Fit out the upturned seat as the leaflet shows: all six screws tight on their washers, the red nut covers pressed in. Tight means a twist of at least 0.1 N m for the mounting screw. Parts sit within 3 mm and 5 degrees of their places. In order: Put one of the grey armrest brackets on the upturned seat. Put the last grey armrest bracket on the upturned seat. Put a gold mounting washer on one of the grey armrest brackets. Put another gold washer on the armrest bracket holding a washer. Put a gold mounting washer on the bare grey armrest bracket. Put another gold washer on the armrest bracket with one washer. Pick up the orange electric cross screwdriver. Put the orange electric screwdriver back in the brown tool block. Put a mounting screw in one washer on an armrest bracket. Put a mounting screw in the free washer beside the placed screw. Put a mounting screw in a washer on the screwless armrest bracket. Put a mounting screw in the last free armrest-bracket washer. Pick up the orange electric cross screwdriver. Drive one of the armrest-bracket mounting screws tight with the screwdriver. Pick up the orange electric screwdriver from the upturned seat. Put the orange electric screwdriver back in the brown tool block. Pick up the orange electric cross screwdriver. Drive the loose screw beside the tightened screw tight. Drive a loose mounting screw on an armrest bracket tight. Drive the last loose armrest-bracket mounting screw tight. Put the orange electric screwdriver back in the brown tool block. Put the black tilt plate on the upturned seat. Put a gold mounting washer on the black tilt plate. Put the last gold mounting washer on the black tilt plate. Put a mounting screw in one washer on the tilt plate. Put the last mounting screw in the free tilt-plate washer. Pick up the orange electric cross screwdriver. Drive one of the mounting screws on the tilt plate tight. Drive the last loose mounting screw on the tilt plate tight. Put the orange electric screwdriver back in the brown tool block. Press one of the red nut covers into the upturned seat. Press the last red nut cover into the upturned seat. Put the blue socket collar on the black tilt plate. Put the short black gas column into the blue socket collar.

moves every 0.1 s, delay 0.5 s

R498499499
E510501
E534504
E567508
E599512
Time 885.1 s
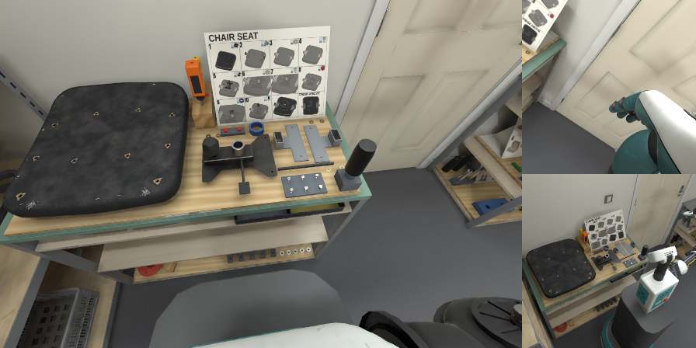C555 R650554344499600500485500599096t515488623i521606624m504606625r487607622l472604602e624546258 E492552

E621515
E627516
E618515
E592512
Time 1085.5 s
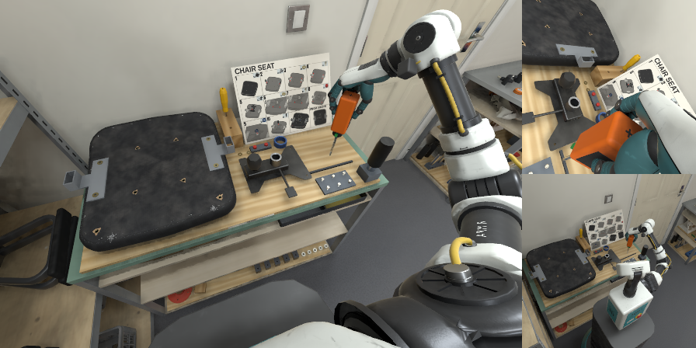C551 R556588379500600499414500550036t515521624i524572625m505572626r490543556l478542551e598580304 E480550

R499524498
R499520497
R499515497501501500500
R499510498
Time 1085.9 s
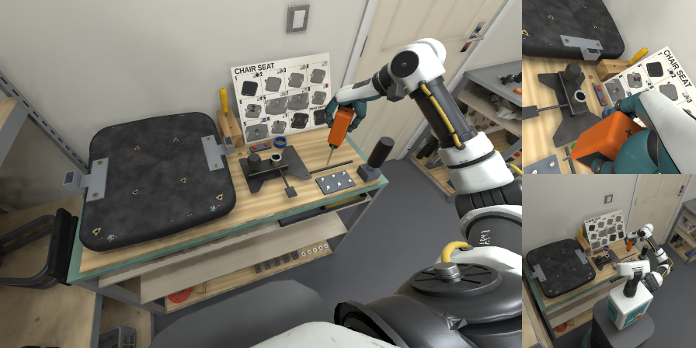C551 R556600379500600499414500550036t515521624i524572625m505572626r490543556l478542551e601582299 E480550

R499504499
R499500499
hold
hold
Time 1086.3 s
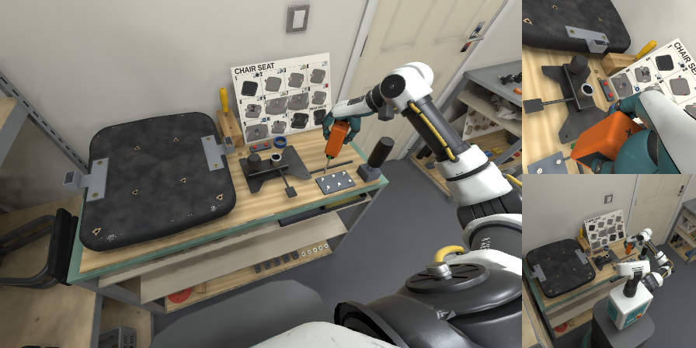C551 R556610378500600499414500550036t515521624i524572625m505572626r490543556l478542551e602584295 E480550

R499499499
R499500499
R499501499
R499501499
R499501498
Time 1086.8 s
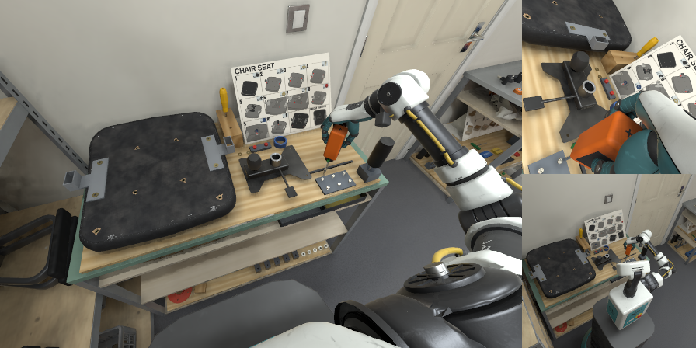C551 R556613378500600500414500551036t515521624i524572625m505572626r490543556l478542551e603585294 E480550

R499500498
hold
hold
hold
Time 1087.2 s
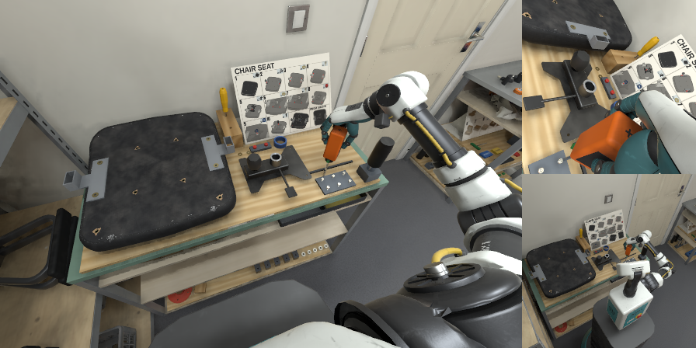C551 R556614378500600500414500551036t515521624i524572625m505572626r490543556l478542551e602585294 E480550

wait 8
R500497498
hold
hold
R499497499i498482495m501483494
hold
hold
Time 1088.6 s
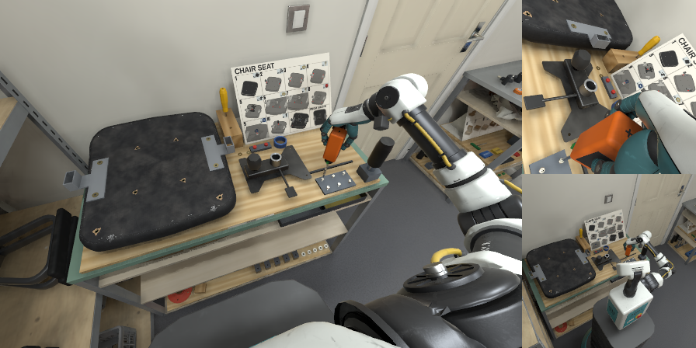C551 R556615378500600500414500551036t515521624i524572625m505572626r490543556l478542551e603586293 E480550

hold
hold
hold
hold
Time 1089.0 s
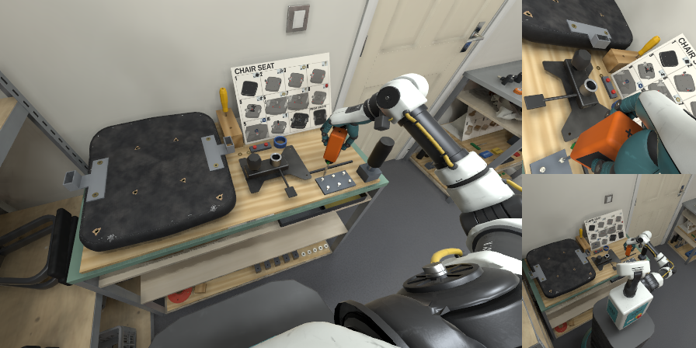C551 R556615378500600500414500551036t515521624i524572625m506572626r490543556l478542551e603585293 E480550

R499498499
R499499499
R499500499
hold
R499499499
R499499499
R499500499
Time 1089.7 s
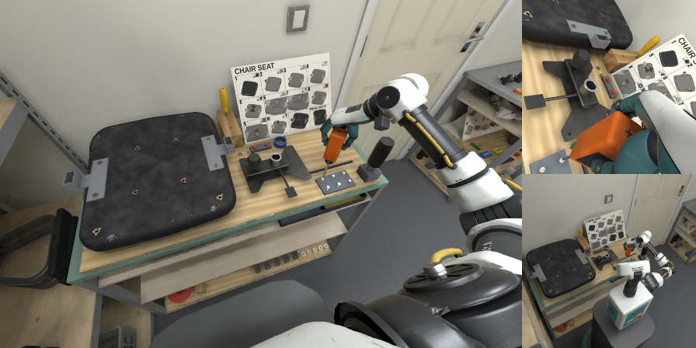C551 R556615378500600500414500551036t515521624i524571625m507572626r490543556l478542551e603585293 E480550

hold
R499499499
R499499499
R499499499
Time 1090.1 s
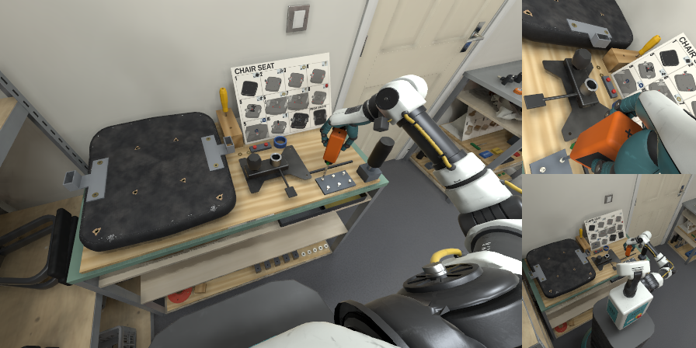C551 R556616378500600500414500551036t515521624i524571625m507572626r490543556l478542551e603586293 E480550

R499499499
R499500499
hold
R499499499
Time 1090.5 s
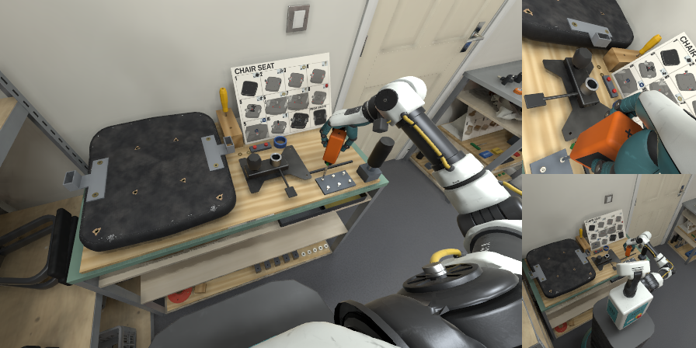C551 R556617378500600500414500551036t515521624i524571625m507572626r490543556l478542551e602586293 E480550

R499497499
hold
R499498500
hold
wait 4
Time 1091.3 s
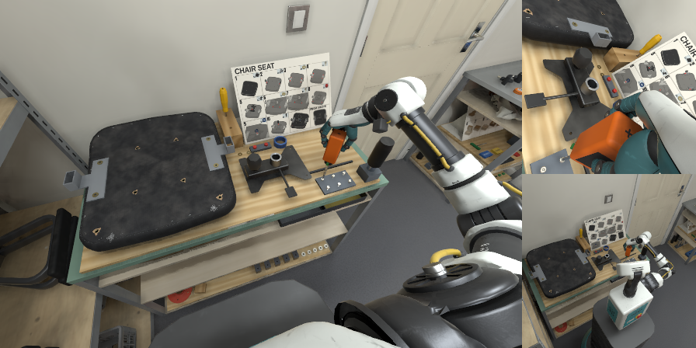C551 R556617378500600500414500551036t515521624i524571625m507572626r490543556l478542551e602586293 E480550

hold
R499499499
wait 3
R499498499
hold
R499499499
hold
R499498499
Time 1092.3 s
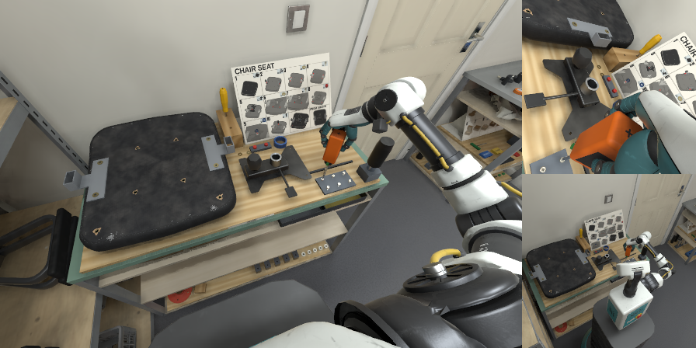C552 R558619373500600500414500551035t515521624i524571625m507572626r490543556l478542551e604589288 E480550

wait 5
R499497499
R499496499
R499495499
R499495499
R499495499
hold
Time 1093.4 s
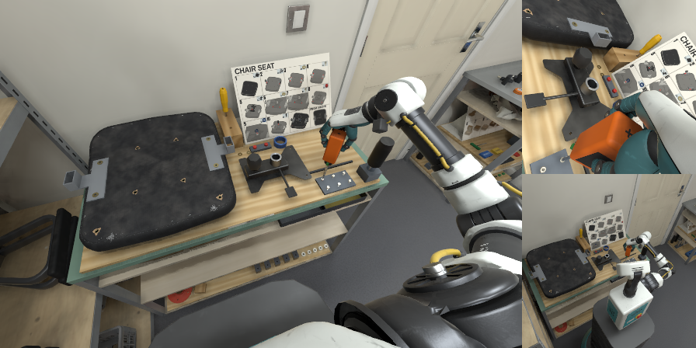C551 R556617378500600500414500551035t515521624i524571625m507572626r490543556l478542551e602587293 E480550

hold
hold
hold
hold
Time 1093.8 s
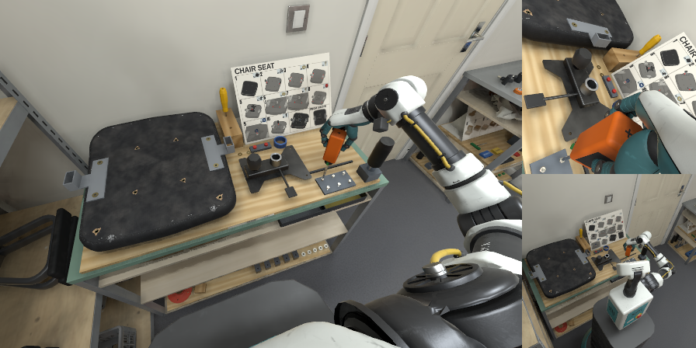C551 R556616378500600500414500551036t515521624i524571625m507572626r490543556l478542551e602586293 E480550

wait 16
R498497499
hold
hold
hold
hold
hold
hold
hold
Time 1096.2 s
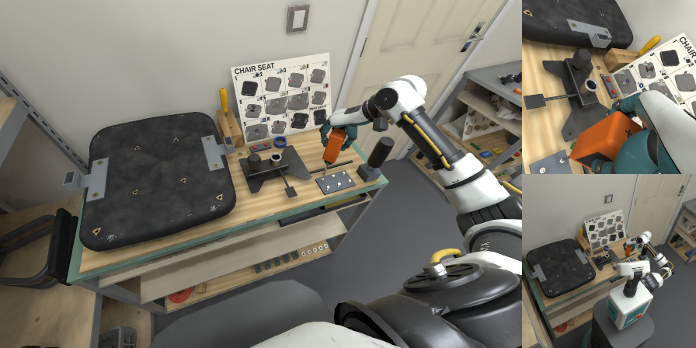C551 R556616378500600500414500551036t515521624i524571625m507572626r490543556l478542551e602586293 E480550

hold
hold
R499497497501500500500
hold
R497497497501500499500
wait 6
